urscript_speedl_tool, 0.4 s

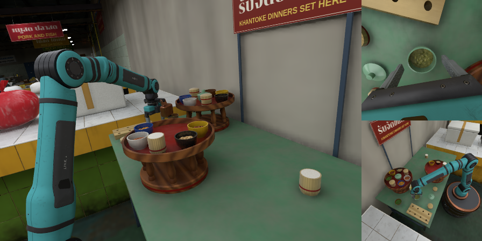R -196 401 1198, 0 100 0, 66 0 75, 98. Base. Camera 465, -4 31 95, 99 13 0

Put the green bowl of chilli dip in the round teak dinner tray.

speedl(in_tool([-0.001, 0.000, 0.045, 0.00, 0.00, 0.00]), a=5)
rq_move(28)
set_base([0.000, 0.000, 0.000])
